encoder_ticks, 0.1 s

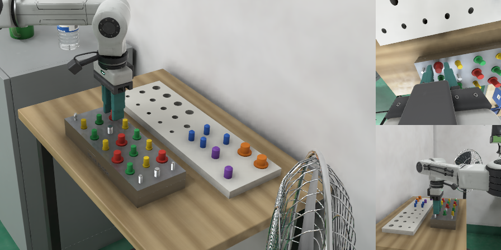R joints -77 78 92 116 -78 -94 -38, 686 120 866, 0 0 -100, 0 -100 0, 29. Torso joints 355. Base. Camera 120 -882 1560, 52 66 -54, 80 -59 5
1166,2931,3091,3367,1159,980,1613,29,355,0,0,2048

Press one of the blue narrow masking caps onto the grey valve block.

1170,2937,3081,3367,1149,974,1611,29,355,0,0,2048
